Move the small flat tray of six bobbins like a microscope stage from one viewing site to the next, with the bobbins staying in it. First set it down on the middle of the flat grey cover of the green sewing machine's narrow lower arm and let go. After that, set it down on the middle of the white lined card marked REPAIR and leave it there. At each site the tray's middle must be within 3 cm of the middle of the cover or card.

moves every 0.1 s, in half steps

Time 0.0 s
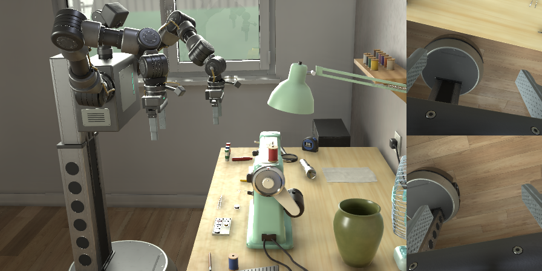C518 R457619622500600500488500401110e396534625 L506639725500600500488500401110e472548779

hold
R500496500 L500496500
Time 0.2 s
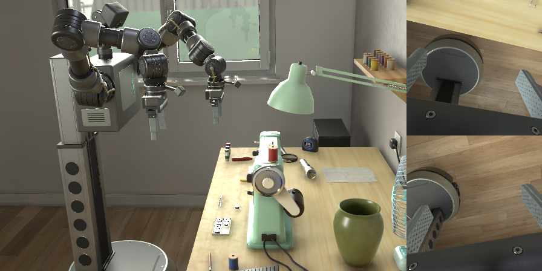C518 R457619622500600500488500401110e396534625 L506639725500600500488500401110e472548779

R500486500e500486500 L500486500e500486500
R500472500e500472500 L498472501e500472500
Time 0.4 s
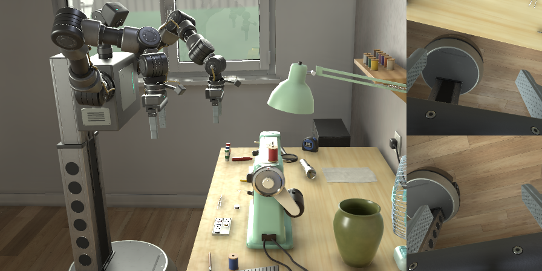C518 R458617622500600500488500401110e396533625 L507637725500600500488500401110e472547779

R498458501e500460500 L498460501e500460500
R498450501e500454503 L498450501e498454501
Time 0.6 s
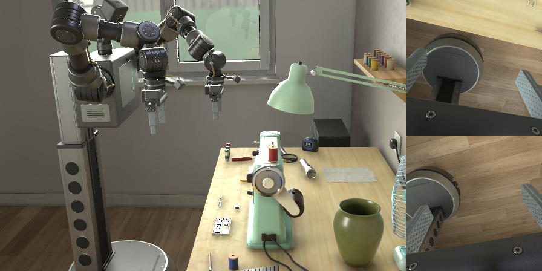C518 R457613622500600500488500401110e395530625 L506633725500600500488500401110e472543779

R501444502e498450504 L501444502e497450500
R501452502e500454503 L501450502e498454501
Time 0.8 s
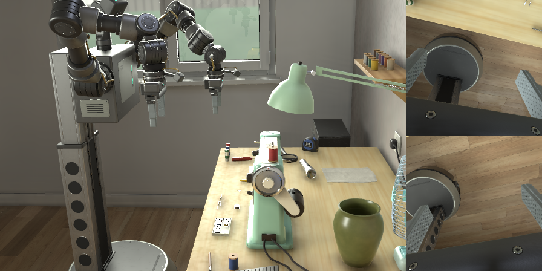C518 R457608622500600500487500401110e395524626 L506629725500600500488500401110e471537780

R500456500e500458500 L500456500e500456500
R500458500e500458500 L500458500e500456500
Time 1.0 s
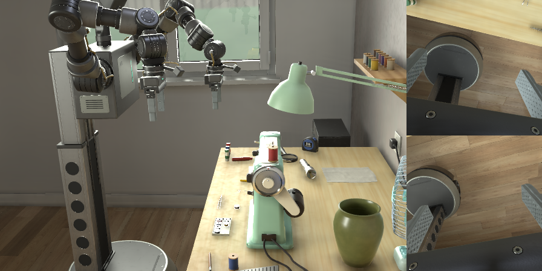C518 R457603622500600500487500401110e395520626 L506623725500600500488500401110e471533780

R500456500e500456500 L500456500e500456500
R498456501e500456500 L498458501e500458500
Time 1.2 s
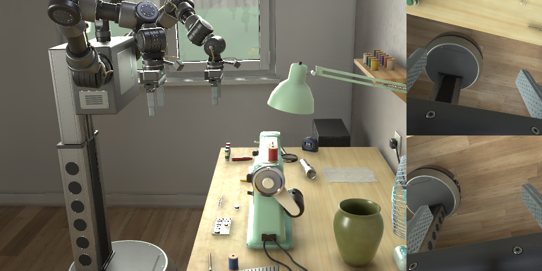C518 R458598622500600500487500401110e395515626 L506618725500600500488500401110e471529780

R498456501e500456500 L500456500e500456500
R500458503e500458500 L501458502e500458500
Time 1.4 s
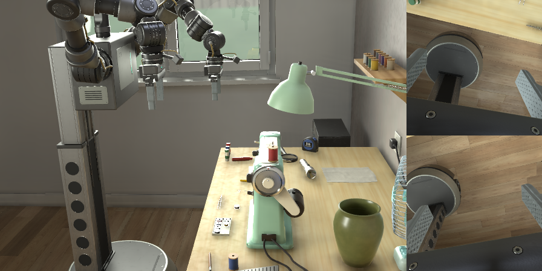C518 R457594622500600500488500401110e395511626 L506614726500600500488500401110e471524780

R500458500e500458500 L500458500e500458500
R500458500e500458500 L500458500e500458500
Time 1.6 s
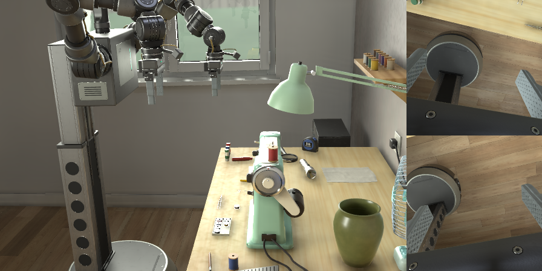C518 R457590622500600500488500401110e395507626 L506610725500600500488500401110e471520780

R500456500e500456500 L500456500e500456500
R498458501e500458497 L500460500e503458500
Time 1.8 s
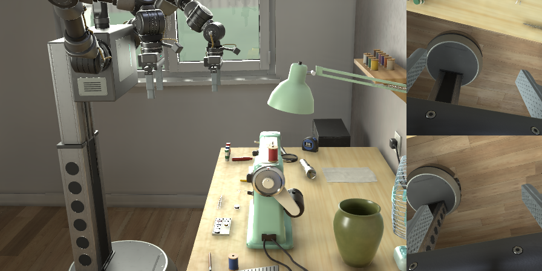C518 R457585622500600500488500401110e395502626 L507605725500600500488500401110e471515780

R500466500e502462493 L498468501e504462499
R500480500e503474495 L498480501e504474499
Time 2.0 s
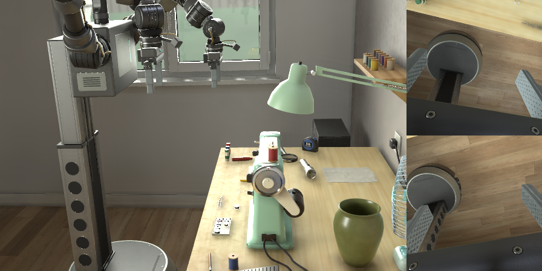C518 R457582622500600500488500401110e395498625 L506602726500600500488500401110e472511779

hold
hold
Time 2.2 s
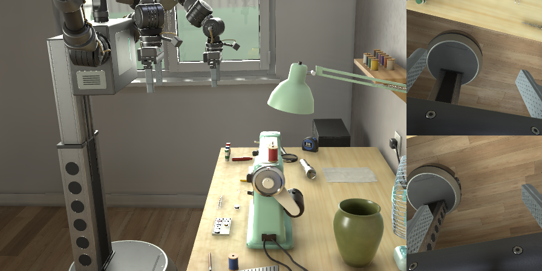C518 R457582622500600500488500401110e396497625 L506602726500600500488500401110e472510779

hold
hold
hold
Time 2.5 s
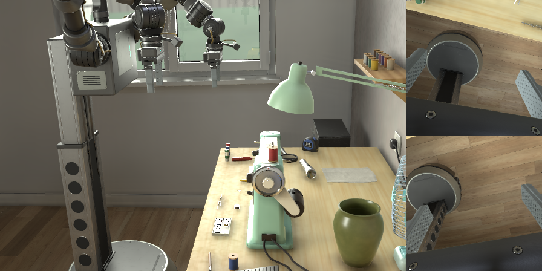C518 R457582622500600500488500401110e396497625 L506602725500600500488500401110e472510779

hold
R503504498500500497500
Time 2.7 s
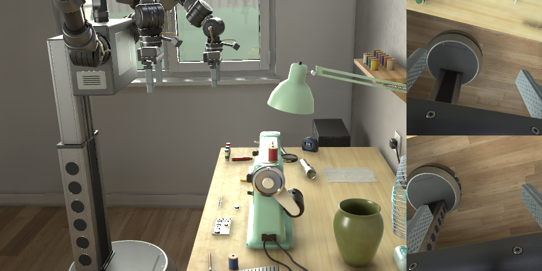C518 R457582622500600500488500401110e396497625 L506602726500600500488500401110e472510779

R508512494501500494500
R512522486501500492500
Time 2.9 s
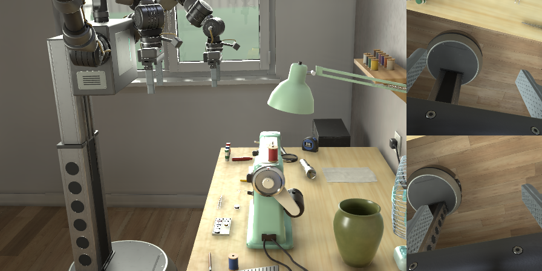C518 R458583621502600500488501401110e395498624 L506602726500600500488500401110e472510779

R517530479503502488500e487540467
R523540474504504482500e483556455
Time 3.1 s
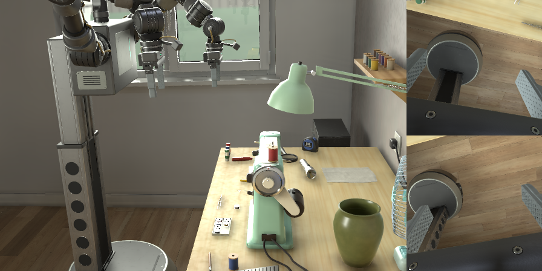C518 R460586619506600501487502401110e394502621 L506602726500600500488500401110e472510779

R527550473504504479500e479568450
R533560471504506476500e479580448
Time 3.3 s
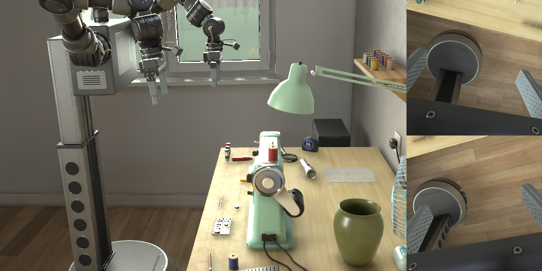C518 R463591616513599502486504401110e392508616 L506602726500600500488500401110e472510779

R538566470505508473500e476592447
R542572472505510471500e475606449
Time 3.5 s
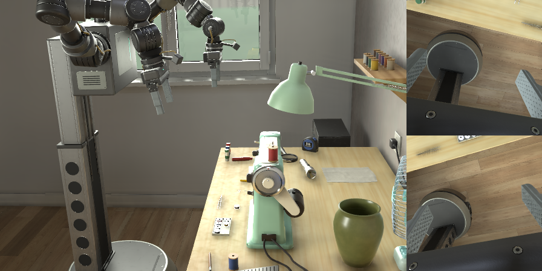C518 R466598613522598504484508402110e390517611 L506602725500600500488500401110e472510779

R544580475504512469500e477618452
R547584478504516469500e479628458
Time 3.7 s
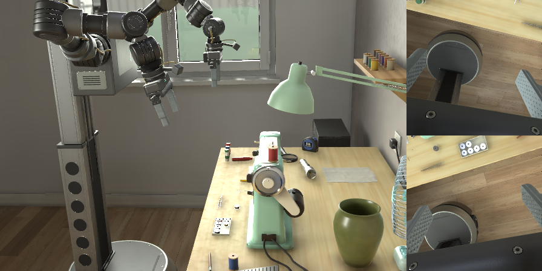C518 R471606611532595504481511402110e388529606 L506602725500600500488500401110e472510779

R549588484505518471500e483636465
R548590490506520472500e486642476
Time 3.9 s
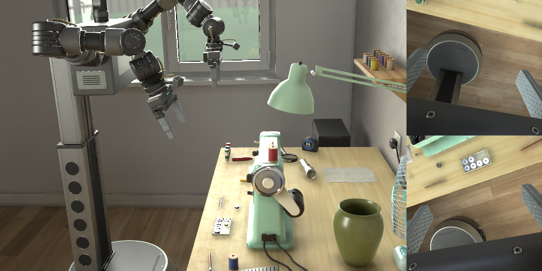C518 R476615609542591504476515404110e386542602 L506602725500600500488500401110e472510779

R547592498506522472500e489646486 L501500502e500502500
R545588505506524475500e493644498 Le501502502
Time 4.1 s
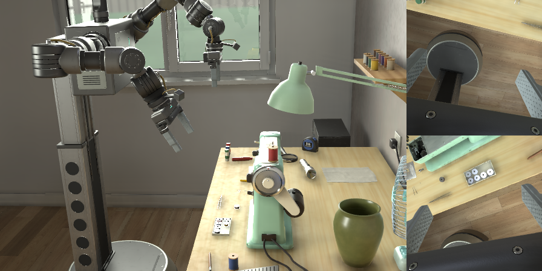C518 R480624608550587503470520407110e385557600 L506602725500600500488500401110e472510779

R544586514505526478500e498640507
R539582517506526482500e504634518
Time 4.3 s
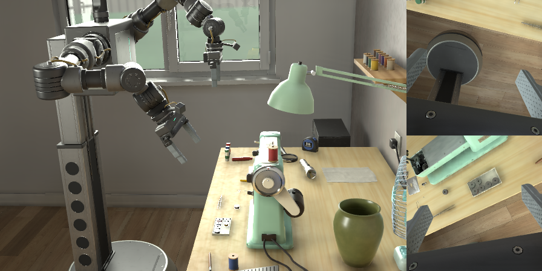C518 R484633609557582500464525410110e385571601 L506602725500600500488500401110e472510780

R537578524506526485500e507626525
R532572528506524488500e506614531
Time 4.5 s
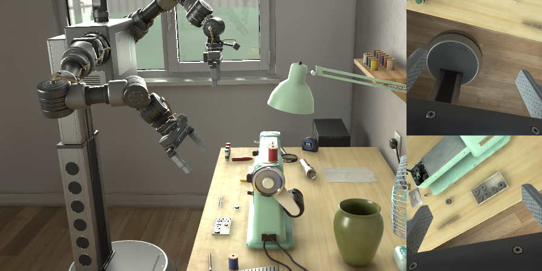C518 R488641611561579497457529414110e385584603 L506602725500600500488500401110e472510780

R526566530507522489500e506602533
R522556531507520492500e506588533
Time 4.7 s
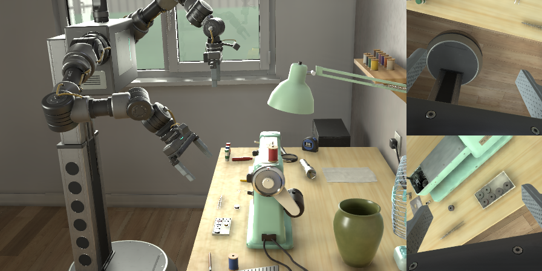C518 R491648614563577494452533419110e386595607 L506602725500600500488500401110e472510780

R516548530503518495500e508574532
R514538527505514496500e508560529
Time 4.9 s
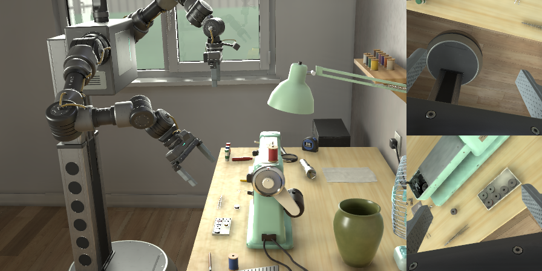C518 R493654617564576491447535423110e387603610 L506602725500600500488500401110e472510780

R510528523503510498500e506544523
R507518515502506499500e505528516
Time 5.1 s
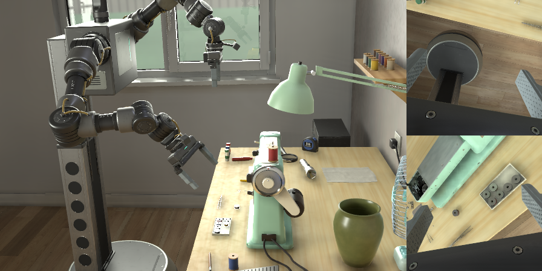C518 R494657619564576490445537425110e388608613 L506602726500600500488500401110e472510780

R503510508500504500500
hold
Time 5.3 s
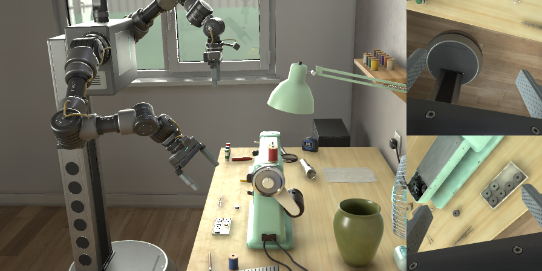C518 R495658620564576489444537426110e389610614 L506602726500600500488500401110e472510780

hold
hold
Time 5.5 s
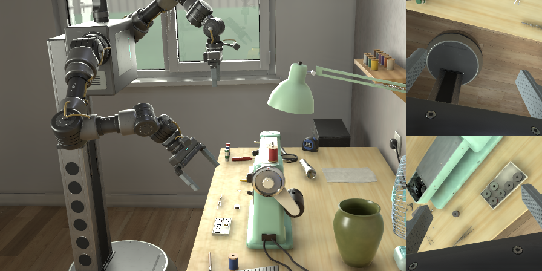C518 R495658620564576488443537426110e389610614 L506602725500600500488500401110e472510780

R504510505498510501500
R510522510494522505494
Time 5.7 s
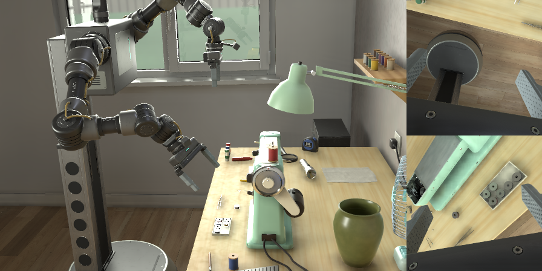C518 R495660621563576485440536429110e389611614 L506602725500600500488500401110e472510780

R519540518489538509500
R526552523486552514490
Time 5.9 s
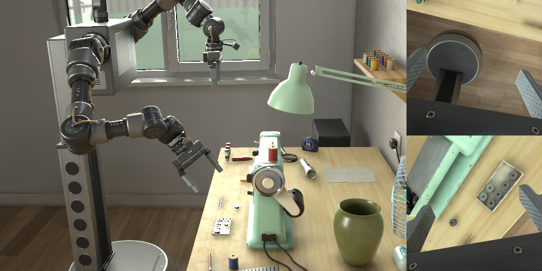C518 R497662622559577477432532434104e394616618 L506602725500600500488500401110e472510779

R529560531482560516500
R530562532482564519495
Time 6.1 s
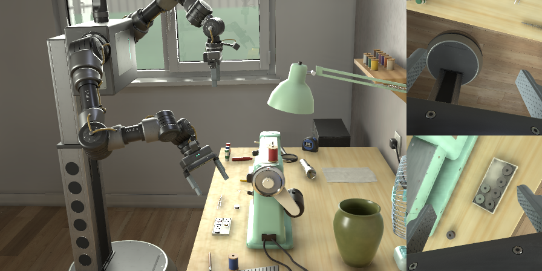C518 R500670625545578457415523452095e405624627 L506602725500600500488500401110e472510779

R527562535485566520500
R525562539486566521495
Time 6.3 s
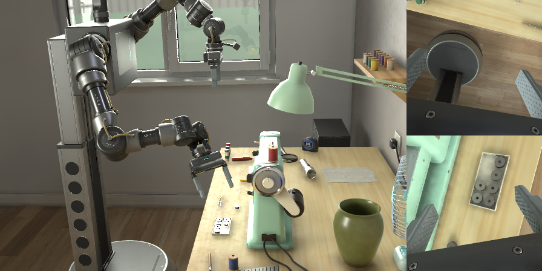C518 R503677629528579445405515473090e417631638 L507602726500600500488500401110e472510779

R523558538489564521500
R520554535490558520500
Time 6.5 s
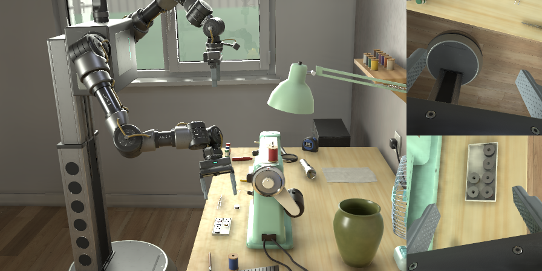C518 R506683632509578438400506494090e428633648 L506602726500600500488500401110e472510780

R514540527494546515500
R509526518496532511500
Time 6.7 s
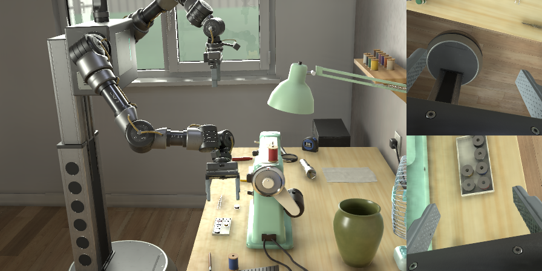C518 R507687635495577436400501509090e437631654 L507602726500600500488500401110e472510780

R502512509498516504500
R500504503
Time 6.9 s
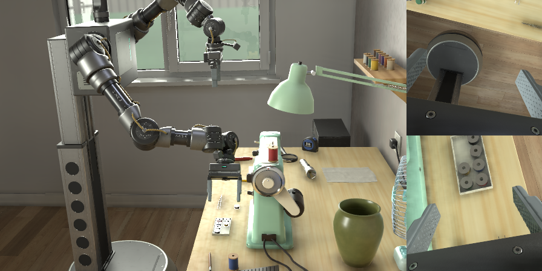C518 R508688636492577436401500513090e441630657 L507602726500600500488500401110e472510780

hold
hold
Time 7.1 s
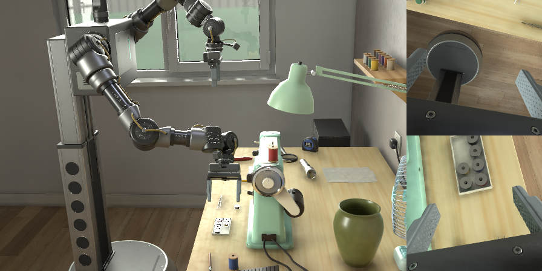C518 R507688636492577436401500513090e441630657 L506602725500600500488500401110e472510780

R499508488500500500488
R497516474
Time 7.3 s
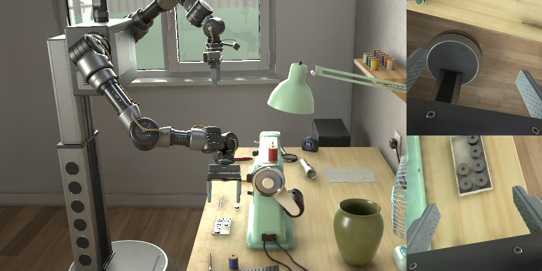C518 R507689634492576436401500513090e441630656 L506602726500600500488500401110e472510780

R495526455
R495532445
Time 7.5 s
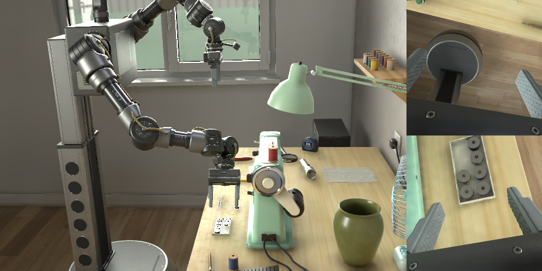C518 R507692629492576436401500513078e441628654 L506602726500600500488500401110e472510780

R495536448
R494536457
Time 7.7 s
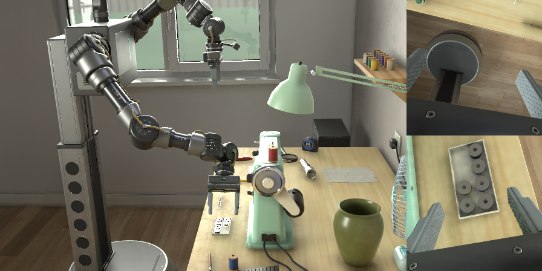C518 R506696624491576436401500513078e442626652 L506602725500600500488500401110e472510780

R498532471
R498526481
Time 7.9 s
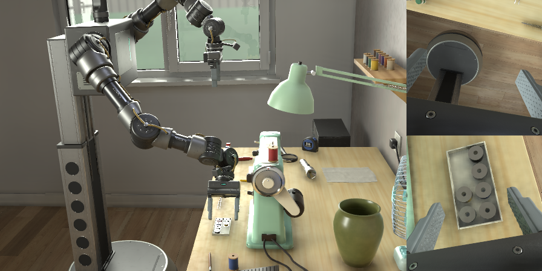C518 R506699621491576436401500513078e442625651 L506602725500600500488500401110e472510780

R499514493
hold
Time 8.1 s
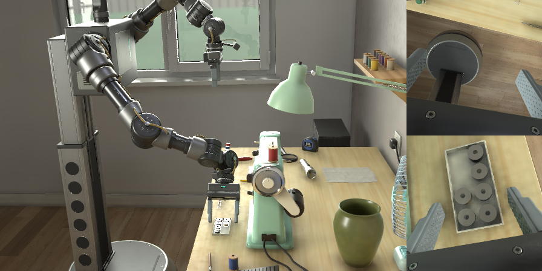C518 R506700621491576436401500513078e443625651 L506602726500600500488500401110e472510780

hold
hold
R500500500500500500466
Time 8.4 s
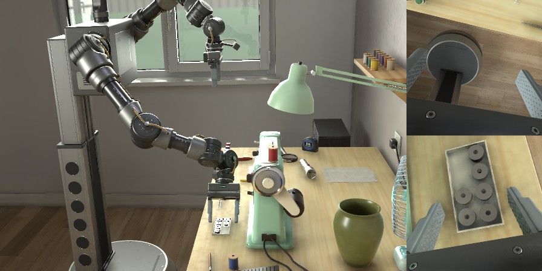C518 R506700621492577436401500513078e443625651 L506602726500600500488500401110e472510780

hold
hold
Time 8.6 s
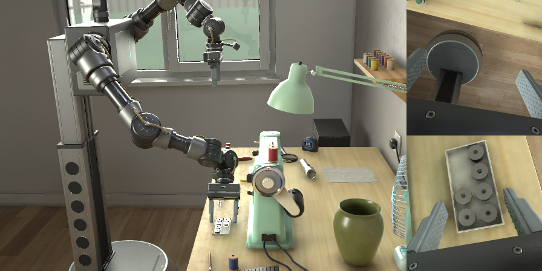C518 R506700621492577436401500513062e443625651 L506602726500600500488500401110e472510780

hold
hold
